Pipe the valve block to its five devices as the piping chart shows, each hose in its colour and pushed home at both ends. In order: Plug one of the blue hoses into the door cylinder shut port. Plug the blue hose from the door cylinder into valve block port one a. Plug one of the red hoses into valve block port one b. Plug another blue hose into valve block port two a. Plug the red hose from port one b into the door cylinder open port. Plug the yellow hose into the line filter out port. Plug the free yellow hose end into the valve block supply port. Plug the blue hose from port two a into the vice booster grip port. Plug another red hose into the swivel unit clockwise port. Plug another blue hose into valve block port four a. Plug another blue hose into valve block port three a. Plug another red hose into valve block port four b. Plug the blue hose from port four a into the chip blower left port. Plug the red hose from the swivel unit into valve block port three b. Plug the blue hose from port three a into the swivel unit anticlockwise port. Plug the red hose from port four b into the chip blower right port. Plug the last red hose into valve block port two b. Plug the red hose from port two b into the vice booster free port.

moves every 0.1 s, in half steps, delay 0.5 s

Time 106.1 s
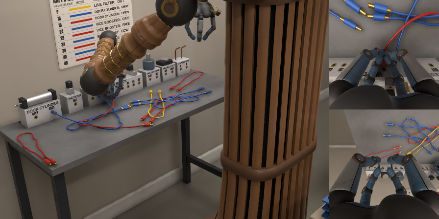C524 R539623757492599508400492504033t500474678i526500679m500526679r474500679e636602739 L428680714492599509496508400004t500514680i514502680m505490677r491503677e433624604

L526454468492512493500t500501500i504500501m500496501r496500502
L533460460488526490500t500499500i500500501r501500501
L530472463490542493500i499500500m500501500
L526482470495554496500
L521488477501560498500m500501500
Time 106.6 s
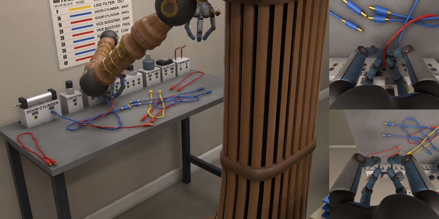C524 R539623758492599507400492504033t500474678i526500679m500526679r474500679e636602739 L429678713492599509496508400029t500526679i523500678m500477678r477500678e433624603

L518490480502562501500
L518490480502562501500e478480483
L516492480504562499500
L513492483505562497500
L513492483505562497500
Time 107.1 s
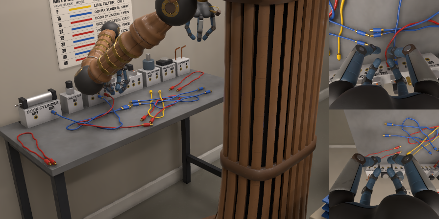C524 R539623758492599507400492504033t500474678i526500679m500526679r474500679e636602739 L437669704498600503467503406034t500527679i526500679m500473679r473500679e429621600

L515492484505562497500
L514494481503560497500
L513494483503558497500e481478488
L513494483503556497500
L511494484503550497500
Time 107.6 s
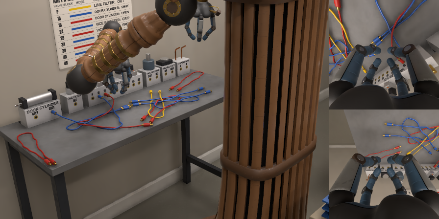C524 R539623758492599507400492504033t500474678i526500679m500526679r474500679e636602739 L441667700501600507419505441034t500527679i526500679m500473679r474500679e424618593

L510496488503540497500
L505496491502528499500
L502498492501520498500
L502498494501510498500
hold
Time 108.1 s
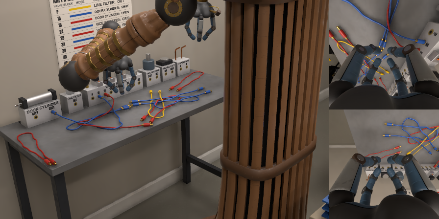C524 R539623758492599507400492504033t500474678i526500679m500526679r474500679e636602739 L446666696508599509400508495034t500527679i526500679m500474679r474500679e419613589

hold
hold
hold
hold
L503498497
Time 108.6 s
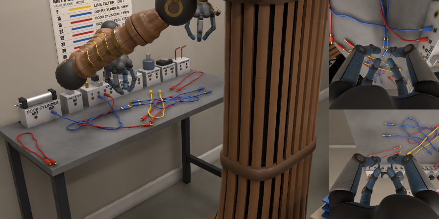C524 R539623758492599507400492504033t500474678i526500679m500526679r474500679e636602739 L447665694511599508403510520034t500527679i526500679m500474679r474500679e417611588

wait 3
L496514493497502503500
L491530487495506509500
L488544484492508512500
L487554481492508514500
L491554483495506511500
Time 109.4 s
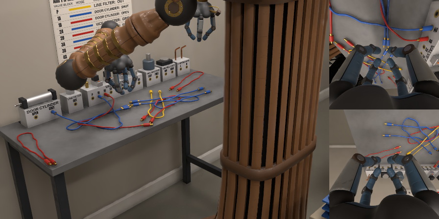C524 R539623758492599507400492504033t500474678i526500679m500526679r474500679e636602739 L448665694511599508402510520034t500527679i526500679m500474679r474500679e418611587

L493548488496504507500
L497540491
L500532494
L502524492501500502500e502504499
L503518490499502502500
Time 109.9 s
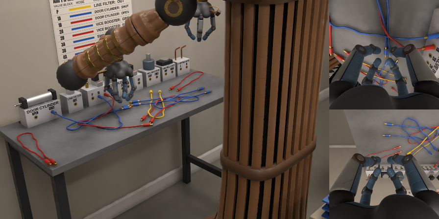C524 R539623758492599507400492504033t500474678i526500679m500526679r474500679e636602739 L445676691503600501403502525034t500527679i526500679m500474679r474500679e418612588

L502522486
L503524482498502499500
Lr499498502
hold
Lr501496502
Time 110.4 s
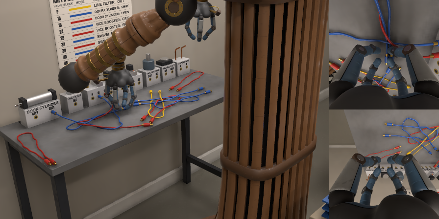C524 R539623758492599508400492504033t500474678i526500679m500526679r474500679e636602739 L444684690500600501404499527034t500527679i526500679m500474679r475501678e419614587

Lr501495503
L502520488
L501510490r502495503
L502502494r502494502
L506502493r503494501
